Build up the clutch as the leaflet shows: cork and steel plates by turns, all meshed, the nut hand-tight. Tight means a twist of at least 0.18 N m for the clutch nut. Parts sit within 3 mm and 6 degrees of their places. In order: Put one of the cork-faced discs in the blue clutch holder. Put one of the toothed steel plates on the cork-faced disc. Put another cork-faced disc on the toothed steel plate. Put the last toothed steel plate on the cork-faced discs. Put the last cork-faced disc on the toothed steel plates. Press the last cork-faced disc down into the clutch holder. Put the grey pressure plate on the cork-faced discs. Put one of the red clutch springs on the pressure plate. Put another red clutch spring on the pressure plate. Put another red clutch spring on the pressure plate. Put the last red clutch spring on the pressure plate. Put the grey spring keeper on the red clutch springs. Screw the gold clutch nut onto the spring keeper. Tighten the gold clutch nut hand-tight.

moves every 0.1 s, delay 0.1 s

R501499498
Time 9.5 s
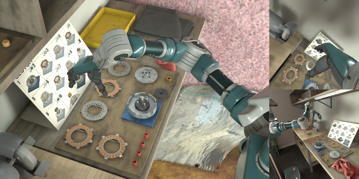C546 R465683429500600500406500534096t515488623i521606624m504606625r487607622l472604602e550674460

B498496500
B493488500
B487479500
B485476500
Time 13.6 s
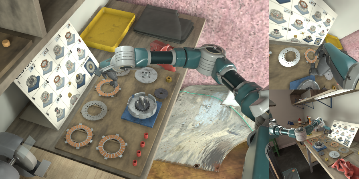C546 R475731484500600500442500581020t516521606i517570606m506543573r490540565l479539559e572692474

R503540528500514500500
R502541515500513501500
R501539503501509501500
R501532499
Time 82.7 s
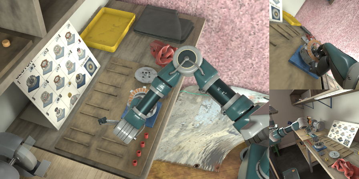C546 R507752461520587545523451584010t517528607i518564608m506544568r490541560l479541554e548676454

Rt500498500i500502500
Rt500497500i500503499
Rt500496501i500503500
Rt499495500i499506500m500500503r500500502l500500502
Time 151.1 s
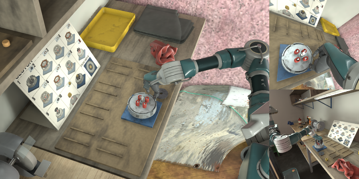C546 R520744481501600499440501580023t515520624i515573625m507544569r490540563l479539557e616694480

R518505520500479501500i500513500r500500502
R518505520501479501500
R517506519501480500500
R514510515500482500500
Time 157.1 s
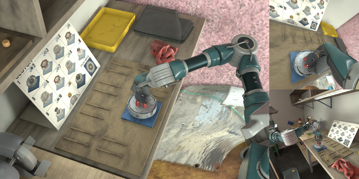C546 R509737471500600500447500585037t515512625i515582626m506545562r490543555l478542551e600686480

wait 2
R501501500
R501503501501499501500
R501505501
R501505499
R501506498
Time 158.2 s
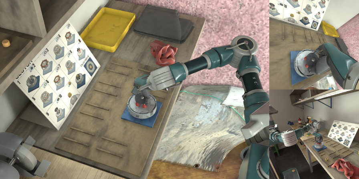C546 R509742471499600501447499585037t515512625i515582626m506545562r490543555l478542551e601688480

R501501498
hold
hold
hold
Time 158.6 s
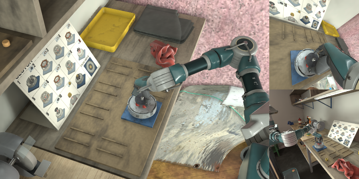C546 R509743471499600501447499585037t515512624i515583625m506545562r490543555l478542551e601689480

R500498499t501506500i501494500
Rt500499500i500499500
R500497499i500501500
R501496499t500499500i500502500
R502491500t500498500i500502500
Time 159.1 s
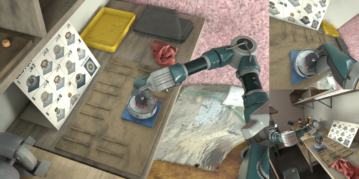C546 R509742471499600501447499585039t515510625i515584626m506545562r490543555l478542551e601688480

R505488504t500497500i500503500
R512491515500499500500t500493500i500506500m500499504r500498504l500498503
R519499527500498500500m500498507
R526506537500497500500m500498508r500498507l501498506
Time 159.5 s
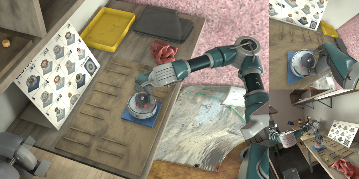C546 R513739477499600501445499584047t515504625i515590626m506544566r490542558l478540553e607691480

R530510542500496500500m500499507l500500504
R531512543500496500500m500500505r500499503l500500502
R531513543500497500500m500501503r500500502l500500502
R531513544500497499500m500501502r500500502
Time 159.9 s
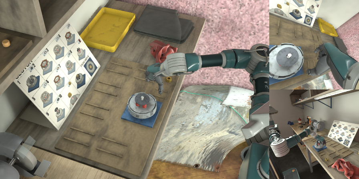C546 R524743493500600500442500581049t515503625i515590626m506543573r490541563l478540556e620697480

R531512544500497499500
R530511542500497500500r500500502l500500501
R528511537500497500500l500500501
R523509530501497500500e515510493
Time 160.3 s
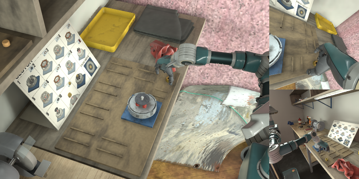C546 R537749512501600499438501578049t515503625i515590626m506544574r490541565l478540558e634704476

R516505522l501499501e510509495
R509502512
hold
hold
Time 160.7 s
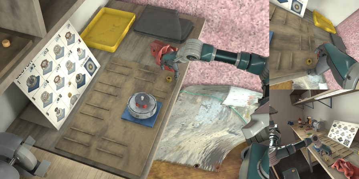C546 R541751519501600500436500577049t515503625i515590626m506544574r490541566l479539559e636706475

hold
hold
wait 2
R501510500500499501500t500504500i500495500
R502521501499498501500t500510500i500490500
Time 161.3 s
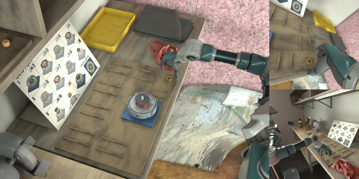C546 R541751519500600500437500577049t515503625i515590626m506544574r490541566l479539559e636706475

R502526501t500511500i500489500
R501521500t500510500i500489500
R501512499t500510500i500494500
Rt500508500i500495500
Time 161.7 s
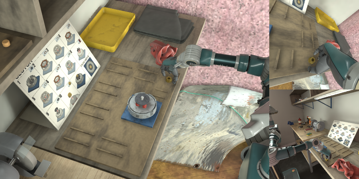C546 R541760520500600499435501576031t515514625i515577626m506544574r490541566l479539559e637707475

Rt500501499i500494499
Rt501514497i502480496m500500498r500500498l500501498
Rt501500500i500498500m499500500r500499500l500501500
Rt501515497i501488497m500500499r500500499l500500499
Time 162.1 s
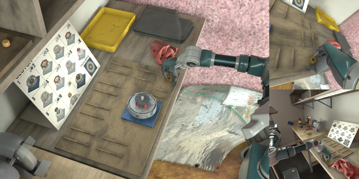C546 R542761520500600499435500576015t515524623i516565624m506544573r490541565l479539558e637707475

Rt500495501i499509502m500500501r500500501l500500501
Rt499501501i499499501
Rt500497501i500502501
Rt501507499i501492498m500500499r500500499l500500499
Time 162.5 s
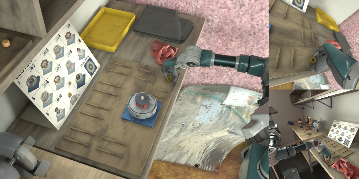C546 R542761520500600499435500576016t515525624i515568625m506544574r491540565l479539559e637707475

Rt500502500i500498500m500500501r500500501l500500501
Rt500504501i500498501
Rt500501500i499500500m500500501r500500501l500500501
Rt500507498i500494498m500500498r500500498l500500498
R500500499t501512496i502489496m500500497r500500497l501500497
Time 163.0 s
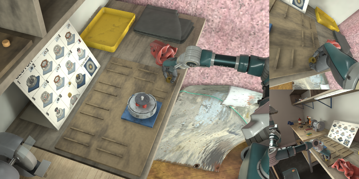C546 R542761520500600499435500576011t515528625i515565625m506544574r491540566l478539560e637707475

Rm500500497
R500498499t501513497i502488497m500500497r499500497l501501497
R501496498m500500497r499500497
R501492498m500500497l500500498
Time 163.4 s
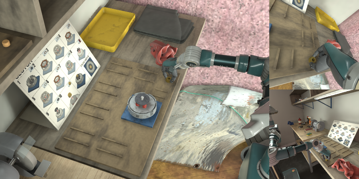C546 R541761520500600499435500576009t515530624i516564625m506544571r490540562l479540556e637707475

R501486499m500500497r500500497l500500498
R500480499
R500480499m500500497r500501497l500501498
hold
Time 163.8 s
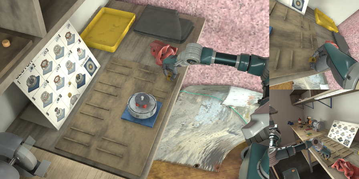C546 R542756520500600499435500576009t516530624i516564625m507544568r490540560l479540554e637707475

R500496499m500500497r500501498l500501498
hold
hold
Rm500501498r500501499
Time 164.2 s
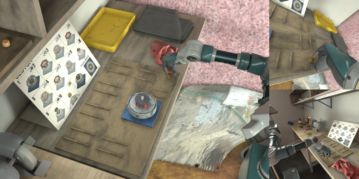C546 R541753520500600499435500576009t516530624i516564625m507544564r490541557l478541552e637706475

R501495498e500499499
R501487499e501491500
R500478499r500501499e500483500
R501473498e500479500
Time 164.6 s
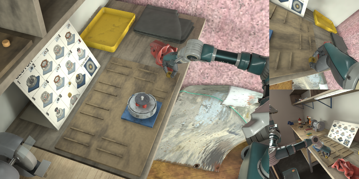C546 R541751520500600499435500576009t516530624i516564625m507545563r490542557l478541551e637705475

R501474498e500479500
R501476499e500479500
R500480499e500479500
R500479499e500479500
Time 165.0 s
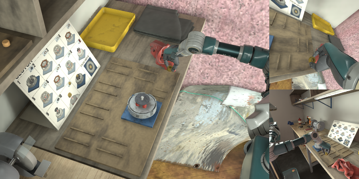C546 R542742520500600499435500576009t516530624i516564625m507545563r490543556l478541551e637697475

R500479498e500479500
R501480498e501479500
R501486498e501480500
hold
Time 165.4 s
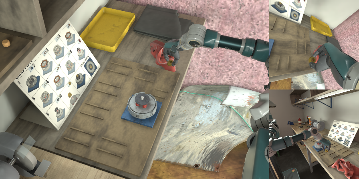C546 R541733520500600499435500576009t516530624i516564625m507545563r490543556l478541551e637686475

hold
hold
hold
hold
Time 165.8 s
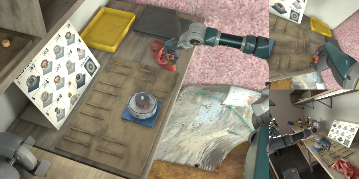C546 R541732520500600499435500576009t516530624i516564625m507545563r490543556l478541551e637685475

R495498490501496500500
R488499480501492500500
R481500469500487500500
R477500463500484500500
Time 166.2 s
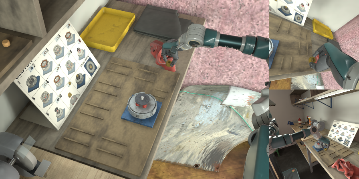C546 R538732515500600500430500571009t515530624i516564625m507545563r490543556l478541551e636685475

R474500458500481500500
R472500456500480501500
R473501456500481500500
R472500457500481500500
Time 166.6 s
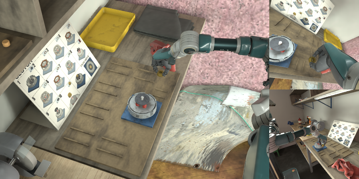C546 R528733499500600500414500551009t516530624i516564625m507545563r490543556l478541551e632683477

R472500456500481500500e480489506
R473500457499481501500e478488505
R474500457499481501500
R476501461500482500500e476489504
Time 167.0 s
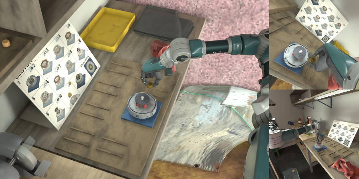C546 R516733482500600500404500527009t515530624i516564625m507545563r490543556l478541551e624679479

R481502469500486500500e480491503
R487503478500490500500e486494502
R494502488e494498501
R499500495500498501500e499499500
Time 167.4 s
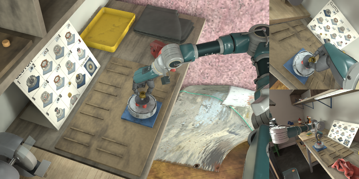C546 R509734471500600500400500509009t516530624i516564625m507545563r490543556l478541551e615675480

hold
hold
hold
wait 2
R501501500
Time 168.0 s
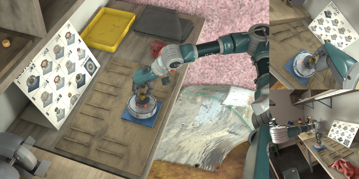C546 R509734470499600500400499508009t515530624i516564625m507545563r490543556l478541551e615675480

R501502501
R502503502
R502504501
R501505499
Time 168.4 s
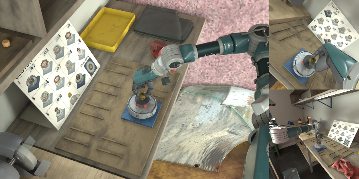C546 R509736471499600500400499508009t515530624i516564625m507545563r490543556l478541551e615675480

R501505498
R500504498
R501504499500501500500
R501502499500506500500
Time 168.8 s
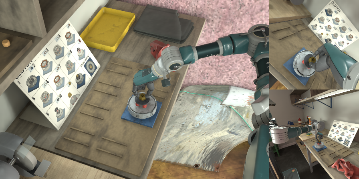C546 R509738472499600500400499508009t515530624i516564625m507545563r490543556l478541551e615676480

R501501498500513500500
R501501498500524499500
R501501498500534499500
R501501497501545499500
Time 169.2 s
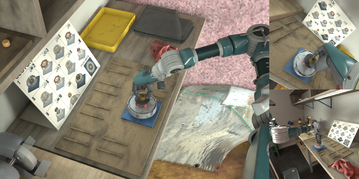C546 R509738471500600500405500531009t514530624i516564625m507545563r490543556l478541551e614675481

R501501497501552500500
R501501497501556500500
R501501497501558500500
R501501497501559499500
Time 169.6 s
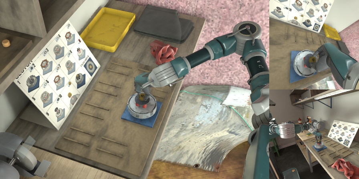C546 R509738471499600500448500585009t514531624i516564625m507545563r490543556l478541551e601673481

R501501497500559499500t503510497e442490488
R501501497500559499500
R501501497501559499500
R500502496500559498500e456497483
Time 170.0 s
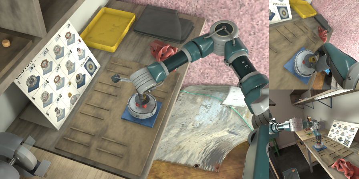C546 R509738471499600500526500597009t515531624i516565625m507545563r490543556l478541551e580669477

R500501497500559499500e461493482
R500500497500559499500e468492483
R500500497500558500500e475500487
R499500497500558500500
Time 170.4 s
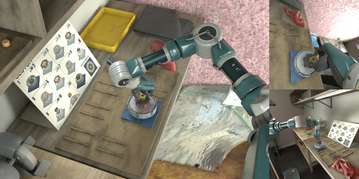C546 R509738471500600501592499539009t516531624i516565625m507545563r490543556l478541551e563667469

R499501497500559500500
R499501498499559500500
R499500498499559501500
R499500498500558501500e512507507
